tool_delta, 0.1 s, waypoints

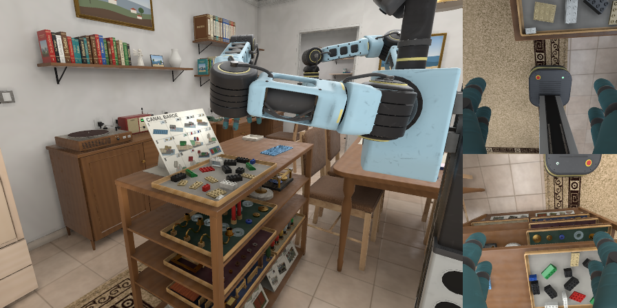R 314 140 1071, 0 100 0, -60 0 -80, 112, tips 19 -66 131, 19 66 131, -19 66 131, -19 -66 131. L 35 129 814, 0 100 0, 60 0 80, 112, tips 19 66 131, 19 -66 131, -19 -66 131, -19 66 131. Base. Camera 421, 0 27 96, 100 2 0

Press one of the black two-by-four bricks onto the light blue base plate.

R500500500 L500500500 B507491525
